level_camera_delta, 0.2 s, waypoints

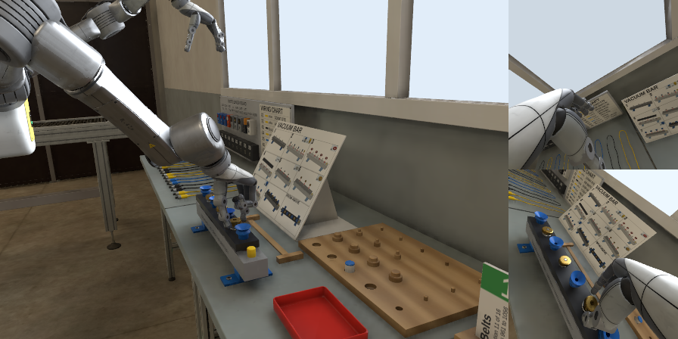R -58 316 816, -1 100 -1, 65 1 76, 22, tips 14 24 134, 16 77 136, 7 47 80, -11 44 71. L -159 -91 1338, 0 100 0, -84 0 -54, 104, tips 9 10 133, 25 -112 135, 6 -113 135, -11 -113 131. Camera 415, -1 24 97, 100 5 0

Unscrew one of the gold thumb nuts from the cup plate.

R500502500500529499499t500500500i500500500m500500500r500500500 L500500500
